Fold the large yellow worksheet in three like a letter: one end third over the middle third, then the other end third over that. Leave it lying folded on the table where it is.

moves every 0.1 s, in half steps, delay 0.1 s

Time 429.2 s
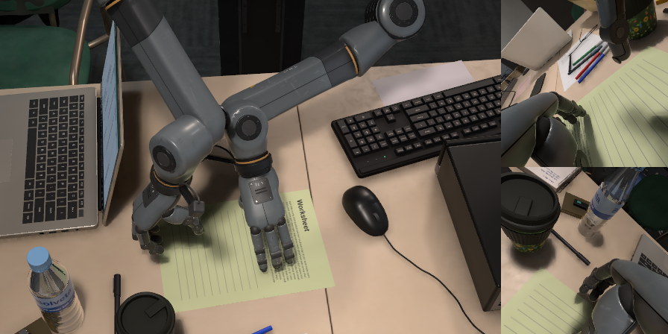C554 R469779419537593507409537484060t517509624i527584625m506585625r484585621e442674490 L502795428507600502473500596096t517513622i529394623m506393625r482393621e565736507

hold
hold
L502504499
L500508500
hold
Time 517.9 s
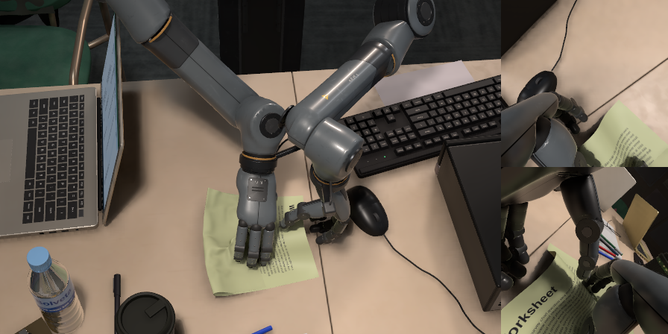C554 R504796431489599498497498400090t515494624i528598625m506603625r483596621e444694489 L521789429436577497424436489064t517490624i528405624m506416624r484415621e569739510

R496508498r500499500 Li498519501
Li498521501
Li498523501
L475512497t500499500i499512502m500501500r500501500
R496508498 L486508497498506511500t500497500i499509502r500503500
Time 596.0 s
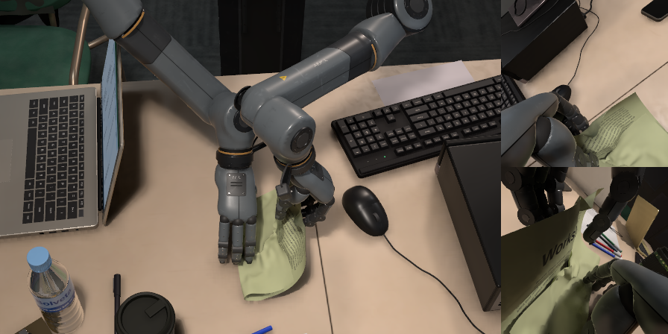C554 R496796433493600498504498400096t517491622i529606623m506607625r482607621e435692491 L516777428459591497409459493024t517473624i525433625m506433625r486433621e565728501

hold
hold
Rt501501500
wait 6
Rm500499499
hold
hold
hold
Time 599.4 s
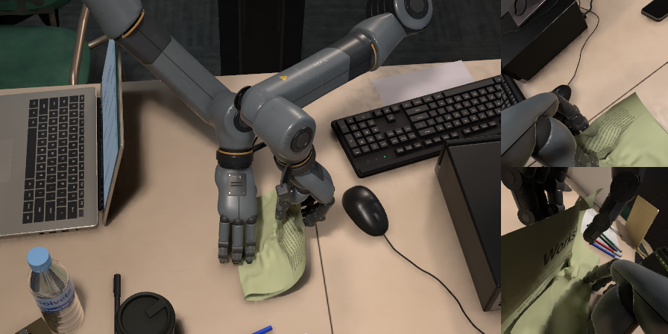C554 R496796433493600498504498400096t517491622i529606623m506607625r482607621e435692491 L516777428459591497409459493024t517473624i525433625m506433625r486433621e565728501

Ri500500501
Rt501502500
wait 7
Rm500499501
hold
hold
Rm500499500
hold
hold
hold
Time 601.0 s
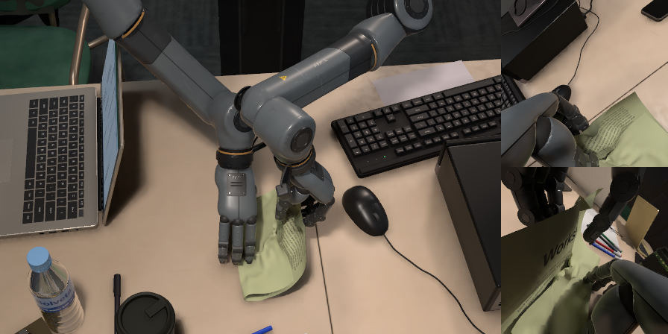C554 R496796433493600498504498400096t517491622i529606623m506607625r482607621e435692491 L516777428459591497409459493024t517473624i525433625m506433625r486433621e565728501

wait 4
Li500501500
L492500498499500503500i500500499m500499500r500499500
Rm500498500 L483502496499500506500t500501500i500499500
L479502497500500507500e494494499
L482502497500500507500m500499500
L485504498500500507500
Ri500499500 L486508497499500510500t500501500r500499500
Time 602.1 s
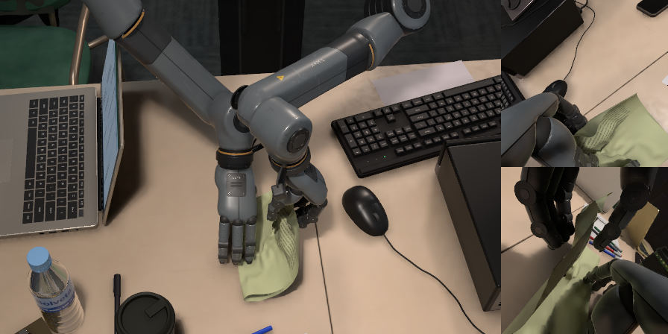C554 R496796433493600498504498400096t517491622i529606623m506607624r482607621e435692491 L513777427455589496411455493026t517474624i525432625m506432625r486432621e564728501

Ri500498500 L488510496499500510500
Ri500497501 L491512496498500508500
Ri500496501 L494510499499500506500
Ri499495502
Ri499494502
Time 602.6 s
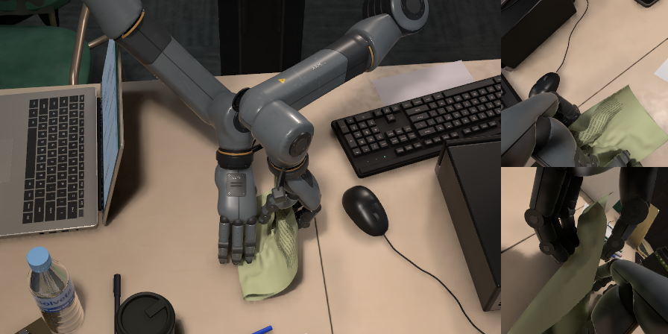C554 R496796433493600498504498400096t517491622i529603624m506606624r482607621e435692491 L509779427449586496415448493027t516475624i525432625m506432625r485431621e564729502

Ri499494502m500499501
Ri499494501
Ri499494501m500501500
hold
Ri499495501
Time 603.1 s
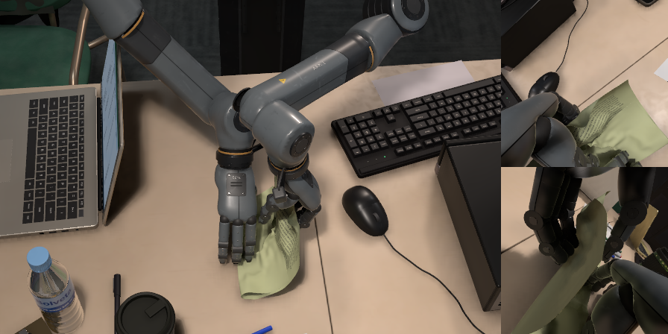C554 R496796433493600498504498400096t518491622i528600625m506606625r482607621e435692491 L509779427449586496415448493027t516475624i525432625m506432625r485431621e564729502

Rt500502501i499494502m500502500
Ri499493502
hold
Rt500502500i499493501
Rm500500499
hold
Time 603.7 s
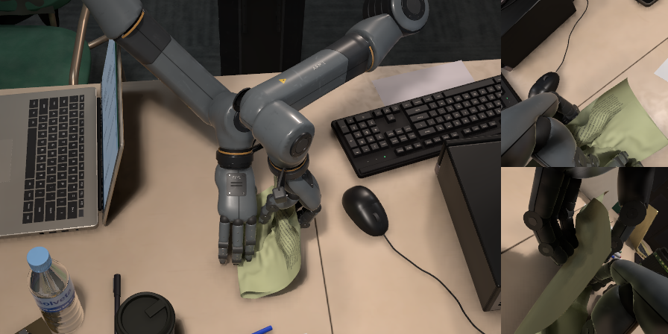C554 R496796433493600497504497400096t517490622i528599625m506607625r482607621e435692491 L509779427449586496415448493027t516475624i525432625m506432625r485431621e564729502

Ri499493502
hold
Ri499494501
Ri500496500
Ri500498500
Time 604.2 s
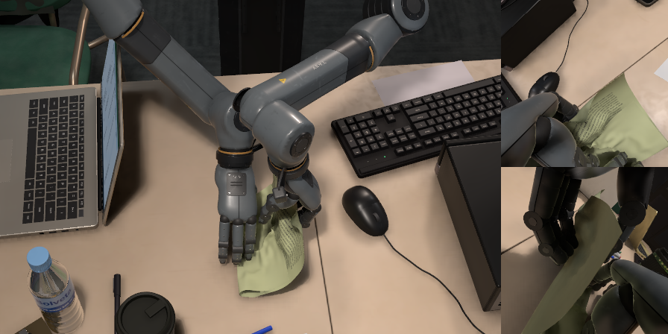C554 R496796433494600497504497400094t517491622i528596626m506607624r482607621e435692491 L509779427449586495415448493027t516475624i525432625m506432625r485431621e564729502

Ri500497501m500500501
Ri500498501
Ri500497501
Ri500498500
hold
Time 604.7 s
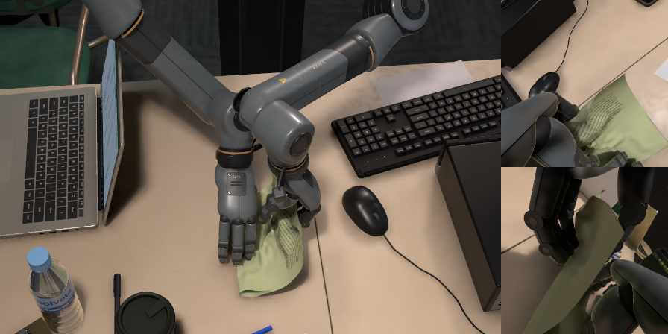C554 R496796433494600497504497400094t517492622i528597626m506607625r482607621e434692491 L509779427449586495415448493027t516475624i525432625m506432625r485431621e564729502

Ri500499500
hold
Ri500498501
hold
Ri500499500
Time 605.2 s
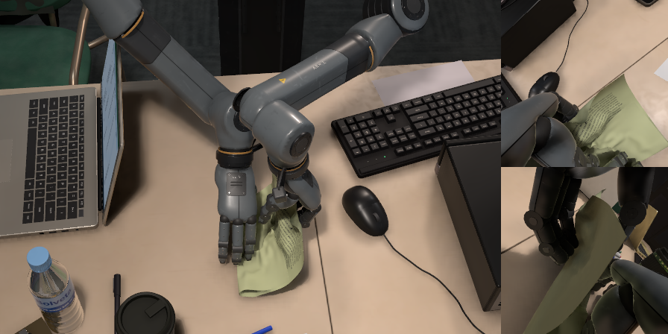C554 R496796433494600497504497400094t517492622i528597626m506607625r482607621e435692491 L509779427449586495415448493027t516475624i525432625m506432625r485431621e564729502

hold
Ri500501499
hold
Ri500498501
Ri500499501
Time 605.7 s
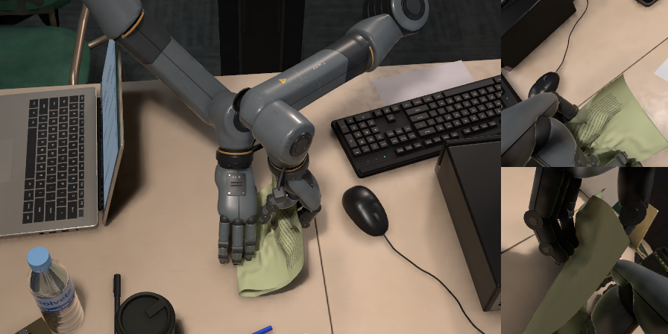C554 R496796433493600498504498400095t517492622i528598625m506607625r482607621e435692491 L509779427449586496415448493027t516475624i525432625m506432625r485431621e564729502

Ri500497501
Ri500499500
Ri500500499
Rt501501501
hold
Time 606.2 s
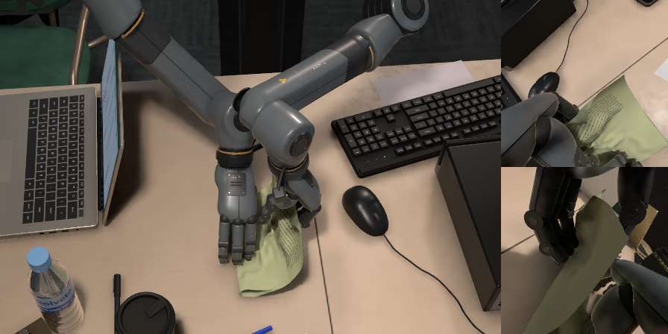C554 R496796433494600497504498400095t517491622i528598625m506607625r482607621e434692491 L509779427449586496415448493027t516475624i525432625m506432625r485431621e564729502

hold
Rt501501500i500498501
Ri500497501
Ri500496501m500499499
hold
Ri500496501
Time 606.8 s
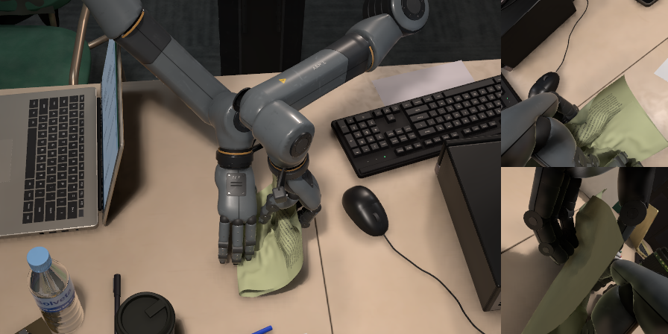C554 R496796433493600497504498400094t518491622i528598625m506606624r482607621e435692491 L509779427449586496415448493027t516475624i525432625m506432625r485431621e564729502

Ri500495501
hold
Ri499494501
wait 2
Ri499494501
Ri499493502
hold
Rt500501500
Ri499495501
hold
Ri500497500
hold
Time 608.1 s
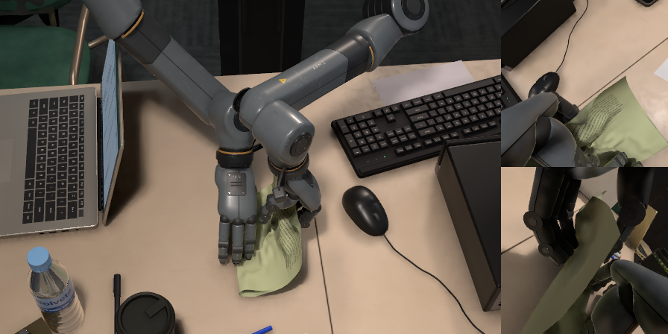C554 R496796433494600497504497400093t518491622i528596626m506606624r482607621e434692491 L509779427449586496415448493027t516475624i525432625m506432625r485431621e564729502

Ri500498500
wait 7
Ri500496501
hold
hold
hold
Rt499501500i500495501
hold
Ri500496501
hold
Ri500497501
Ri500498500
Rt500501501
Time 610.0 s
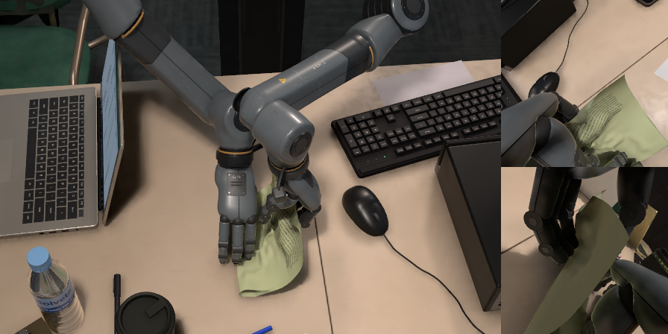C554 R496796433494600497504497400093t517492622i528597626m506606624r482607621e434692491 L509779427449586495415448493027t516475624i525432625m506432625r485431621e564729502

Ri500499500
Rt501501500
Rt501501500
R499510503503500501500
hold
hold
hold
hold
hold
hold
hold
hold
Rt501500500
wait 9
L508498490501500494500t500501500i500499500m500499500e502482489
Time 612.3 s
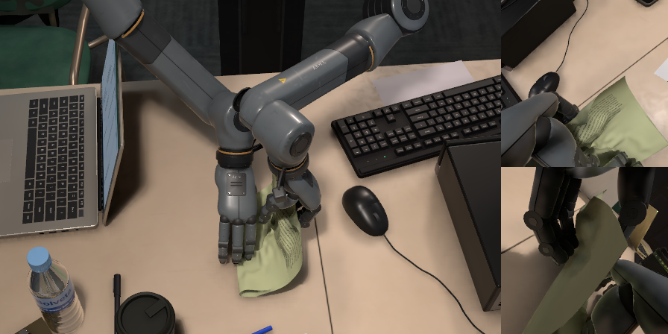C554 R496796433494600497504497400094t517492622i528597626m506606624r482607621e435692491 L509779427449586495415448493027t516475624i525432625m506432625r485431621e564729502

L516496480502500492500r500499500e502468480
Ri500497501 L518494477501500490500i500499500m500499500
L517494478501500490500
Ri500498500 L513492480501500487500
Ri500499500 L511490481502500485500
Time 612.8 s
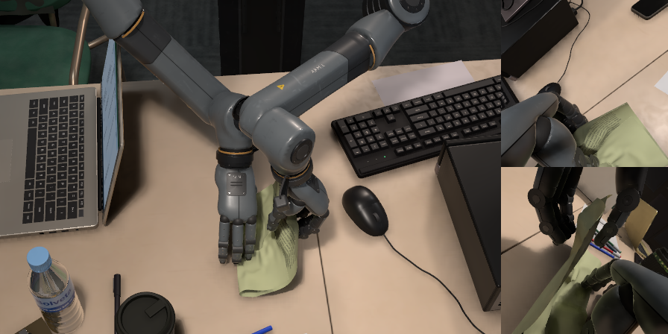C554 R496796433494600497504497400094t518491622i528597626m506606624r482607621e435692491 L514777422456590496411456493028t516476624i526430625m506430625r485430621e562723499

Ri500500499 L510490482502500485500
L508488483500500486500
Ri500499500 L506488487501500487500
Ri500496502 L504490491501500490500
Ri499495502
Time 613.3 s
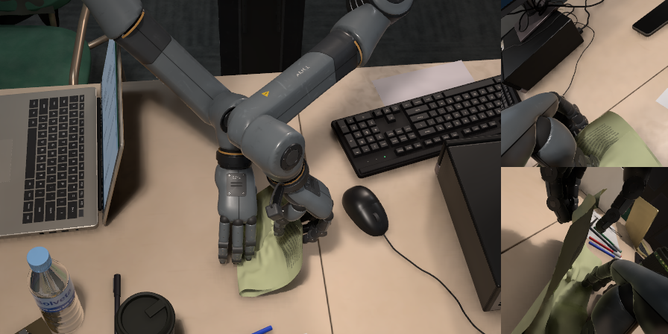C554 R496796433494600498503498400094t518491622i528598625m506606624r482607621e435692491 L516774418468595498405468492029t516476624i526430625m506430625r485430621e553716496

Ri499494502 L501500497
Ri500498500
Ri500499500
R498510504i500500499
hold
